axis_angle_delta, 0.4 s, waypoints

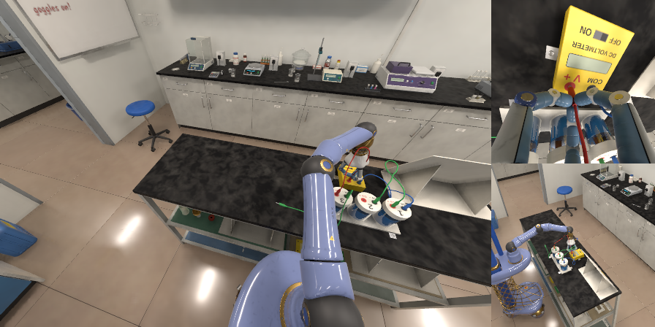R 631 -202 74, -8 -23 -97, -25 -94 24, 5, tips 0 -10 131, 10 5 133, -10 5 133. Base. Head 15 47. Camera 17 171 704, 66 18 -73, 26 -97 0

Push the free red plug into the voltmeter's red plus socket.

position: -0.1 0.1 -0.8; gripper: 0.0; thumb: 0.0 1.0 -0.7; index: -1.5 -0.8 -1.4; middle: 1.5 -0.8 -1.4
head: -0.1 0.0
